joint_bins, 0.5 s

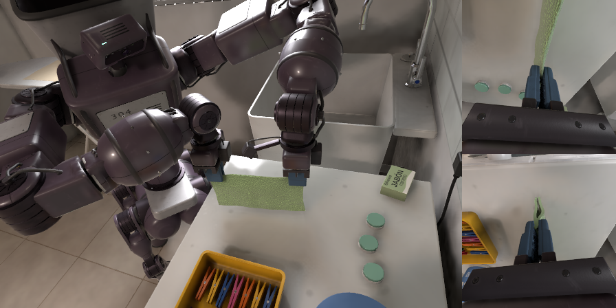R joints 117 28 -69 103 -90 95 -133, 554 122 118, 1 0 -100, -80 60 -1, 4. L joints -43 137 69 101 110 -73 99, 669 277 119, 0 -1 -100, -81 59 0, 4. Torso joints 116. Camera 1078 18 608, -74 22 -63, 40 91 -15

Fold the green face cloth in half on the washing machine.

128 122 124 130 123 127 135 0 126 120 125 138 122 136 130 0 128
